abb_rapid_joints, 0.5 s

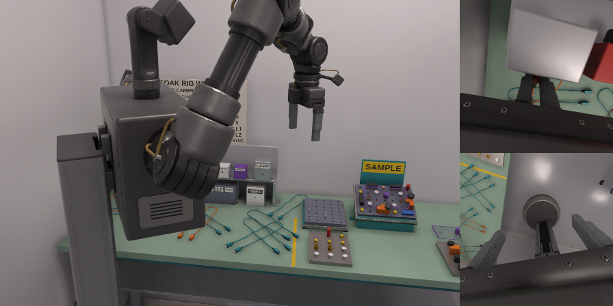R joints 153 -4 -135 101 -28 53 -160, 457 -28 558, 0 0 -100, 0 -100 0, 110. L joints 118 81 130 56 29 22 -7, 110 893 169, 11 19 -98, 86 -50 -1, 12. Torso joints 922. Base. Camera -119 -993 883, 33 88 -33, 94 -35 0
T_ROB_R: MoveAbsJ [152.7,-3.8,-135.2,101.1,-27.9,53.1,-160.4], vmax, fine, tool0;
T_ROB_R: g_MoveTo 110.0;
T_ROB_L: MoveAbsJ [118.0,81.0,130.1,56.2,28.8,22.4,-6.7], vmax, fine, tool0;
T_ROB_L: g_MoveTo 11.8;
Set_torso [922.1];
Set_base [0.0,0.0,0.0];

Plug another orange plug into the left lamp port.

T_ROB_L: MoveAbsJ [118.3,81.2,129.6,56.3,29.6,22.4,-6.5], vmax, fine, tool0;
T_ROB_L: g_MoveTo 22.8;
